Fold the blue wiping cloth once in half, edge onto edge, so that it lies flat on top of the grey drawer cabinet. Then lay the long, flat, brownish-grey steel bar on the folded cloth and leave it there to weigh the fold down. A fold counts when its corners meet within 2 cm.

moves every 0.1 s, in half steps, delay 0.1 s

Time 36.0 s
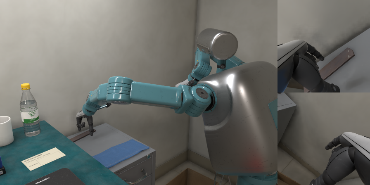C519 R555619565500600500432500574072t515488623i515605623m506543574e596554613 L429648539500600500580500441050t515497624i515409625m506456574e483571466

L497502494
hold
hold
hold
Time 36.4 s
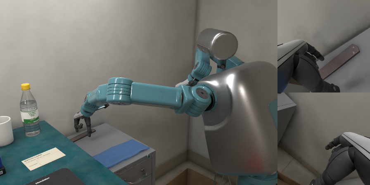C519 R555619565500600500432500574072t515488623i515605623m506543574e596554613 L428648537500600499581500442050t515497624i515409625m506456574e483571466

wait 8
L496514502
L494526503502502502500
L496526502
L502520496500502500500
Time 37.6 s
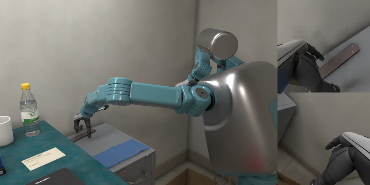C519 R555619565500600500432500574072t515488623i515605623m506543574e596554613 L427652538499600500581501441050t515497624i515409625m506456574e482573467

L513510491
L519504486
L519500486
L515498489i500502500
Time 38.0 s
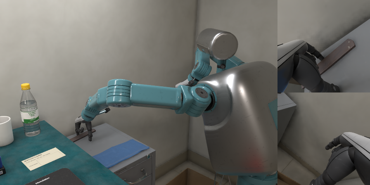C519 R555619565500600500432500574072t515488623i515605623m506543574e596554613 L430654536500600500580500440051t515497624i515407625m506456574e483573464

L502494498
L491490507i500503500
L491492507
Li500500501
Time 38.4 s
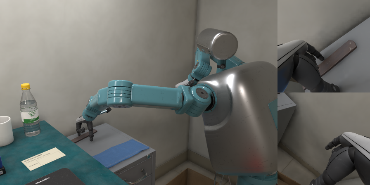C519 R555619565500600500432500574072t515488623i515605623m506543574e596554613 L430652536500600500580500440050t515497624i515410625m506456574e483573464

Li500499500
hold
hold
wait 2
L496498504t500497497i500507492
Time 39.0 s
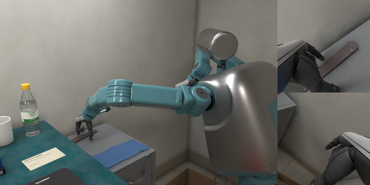C519 R555619565500600500432500574072t515488623i515605623m506543574e596554613 L430652536500600500580500440050t515497624i515409625m506456574e483573464

L491498507t500491490i500512483
L489500507t501488483i501511484
L490500505t500492487i500502492
L489500507t500497492i501501497
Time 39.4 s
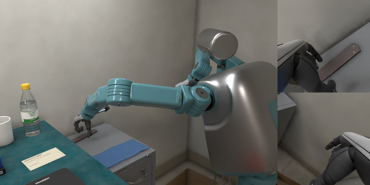C519 R555619565500600500432500574072t515488623i515605623m506543574e596554613 L428652537500600500580500440031t516485610i516422608m506456574e482572467

L489500507t499500500i500501499
L494500505t500494500i501508498m500500498
L496500504t500497499i500502499m500500501
L498502502t500500498i500498500m500500501
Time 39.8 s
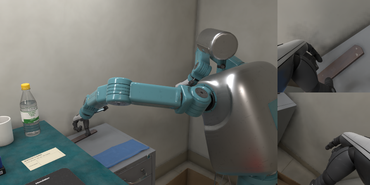C519 R555619565500600500432500574072t515488623i515605623m506543574e596554613 L427652538500600500580500440025t516481608i517426607m506456573e482572469

L500504500
L500506500
L500510500
L500514500
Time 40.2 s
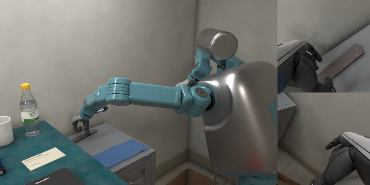C519 R555619565500600500432500574072t515488623i515605623m506543574e596554613 L426653538500600500580500440029t516483607i516422607m506456574e482573469

L500516498
L500516500
L500516500
L500514500
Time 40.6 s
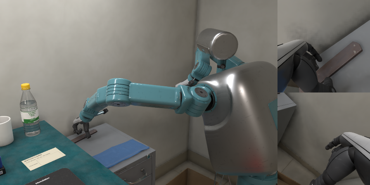C519 R555619565500600500432500574072t515488623i515605623m506543574e596554613 L427657538500600500580500440029t516484607i516422607m506456574e481574470

L500512500
L500508500
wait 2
Lt501497500i500503501
Lt501495500i500505501
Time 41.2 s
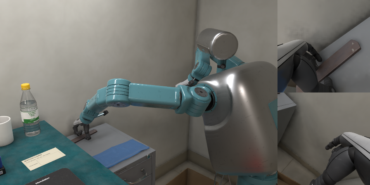C519 R555619565500600500432500574072t515488623i515605623m506543574e596554613 L427658538500600500580500440029t516483607i516423607m506456574e481574471

hold
Lt501496500i501505500
Li501505500
Lt500503500i501505500
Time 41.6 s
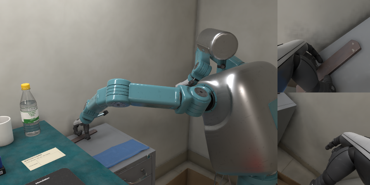C519 R555619565500600500432500574072t515488623i515605623m506543574e596554613 L426658538500600500580500440021t517478607i517429607m506456574e481575471

Li500505500
Li500505500
Li500505500
L500504498t500496499i501503499m500500499
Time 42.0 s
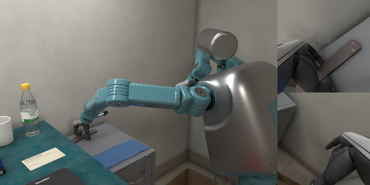C519 R555619565500600500432500574072t515488623i515605623m506543574e596554613 L426658538500600500580500440021t517481607i517434608m506456574e481575471

Lt500490498i501507497m500500497
Lt501485496i502511494
Li502512494m500500497
Lt501485495i503515493m500500497
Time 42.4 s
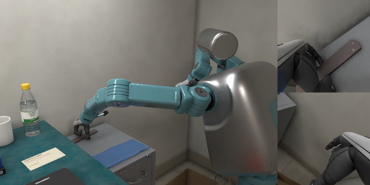C519 R555619565500600500432500574072t515488623i515605623m506543574e596554613 L427658538500600500580500440017t517477607i517434607m506456571e481575471

Lm500500497
Lm500500497
Lm500500497
hold
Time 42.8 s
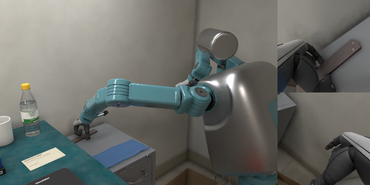C519 R555619565500600500432500574072t515488623i515605623m506543574e596554613 L427658538500600500580500440017t517477607i518434608m506456567e481575471

L500496500m500500497
L502490498
L506480495
L515470491502500500500i502517491m500499498
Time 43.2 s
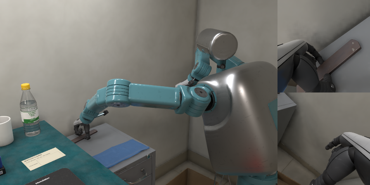C519 R555619565500600500432500574072t515488623i515605623m506543574e596554613 L427657537500600500580500440016t517476607i518433608m506456564e481574469

L521466488
L528464482
L523470484
L513484493
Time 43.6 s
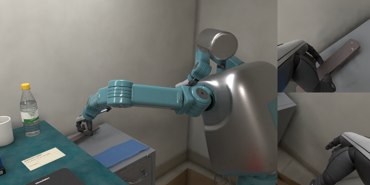C519 R555619565500600500432500574072t515488623i515605623m506543574e596554613 L432650534500600501580501440017t517476608i517434608m506455563e484572461

hold
hold
L500498500
hold
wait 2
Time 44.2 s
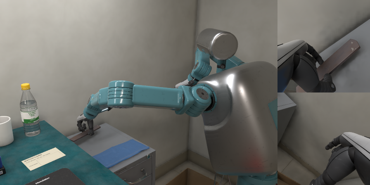C519 R555619565500600500432500574072t515488623i515605623m506543574e596554613 L432650534500600500580500440017t517476608i517434608m506455563e484572461

hold
L530496476500504500500
L562496453500510500500
L577496444500512500500
L577496448498512500500
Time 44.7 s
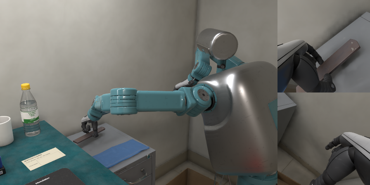C519 R555619565500600500432500574072t515488623i515605623m506543574e596554613 L443649526500600501577501436017t517476608i517434608m506455563e489579446

L577496448498512498500
L577496446500512498500e569628423
L577498446500512500500e575614440
L573500446498510500500e576590452
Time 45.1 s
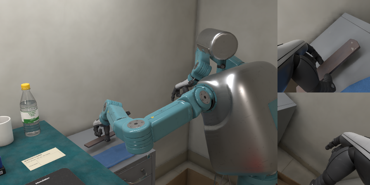C519 R555619565500600500432500574072t515488623i515605623m506543574e596554613 L459649515500600501571501430017t518476608i517434608m506455563e503603430

L566502451498508500500e574568460
L560508457498508498500
L549516462
L541522471
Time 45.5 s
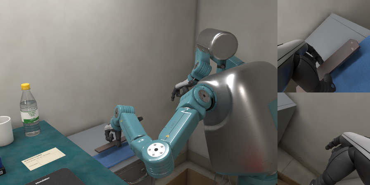C519 R555619565500600500432500574072t515488623i515605623m506543574e596554613 L472651506500600500568500426017t518476608i517434608m506455563e518615423

L530524478498502500500
L521522486
L513520491
L506516495
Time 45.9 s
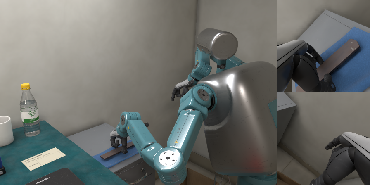C519 R555619565500600500432500574072t515488623i515605623m506543574e596554613 L477656503500600500567500426017t518476608i517434608m506455563e525619421

L504510498
hold
Lt501484493
hold
hold
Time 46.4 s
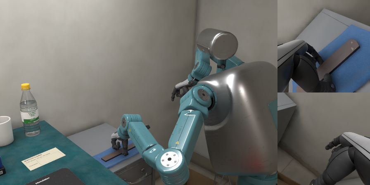C519 R555619565500600500432500574072t515488623i515605623m506543574e596554613 L477657502500600499567499426017t518476607i517433608m506455563e526619421

L500498500
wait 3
L500500500t500485494i503517492
Lt500491497i502510495m500501503
Lt499499498i500499498m500502507
Lt499504499i499492499m500501507
Lt499505499i499491499m500500506
